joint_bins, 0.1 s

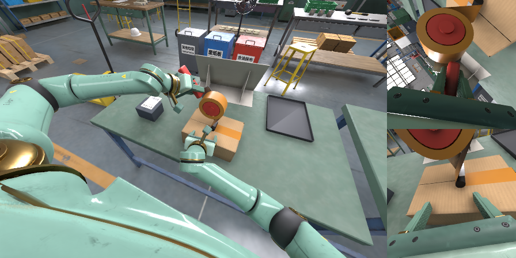R joints 41 -6 -79 89 7 -101 105, 461 133 879, 85 13 -51, 15 -99 0, 90. L joints 70 66 -70 124 55 -48 -78, 546 204 1040, 74 -42 -52, 1 78 -63, 22. Torso joints 328. Base. Head 25 52. Camera 136 32 1358, 56 26 -79, 43 -90 0

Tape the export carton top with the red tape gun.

128 128 128 128 128 128 128 209 126 135 127 125 132 143 117 27 128 128 128 128 128 128
